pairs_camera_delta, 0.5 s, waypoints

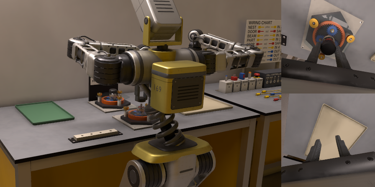R 258 -77 1899, -4 97 25, -94 -12 33, 40. L 3 20 1726, -5 97 25, 74 -13 65, 39. Base. Camera 1409, 4 -97 -25

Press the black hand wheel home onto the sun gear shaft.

R: position x=+0 y=+0 z=+0 | L: position x=+1 y=+7 z=+3 rotation rx=-0.3 ry=+0.2 rz=-0.5 grip=-10 | base forward=+0 left=+0 turn_left=+0.0
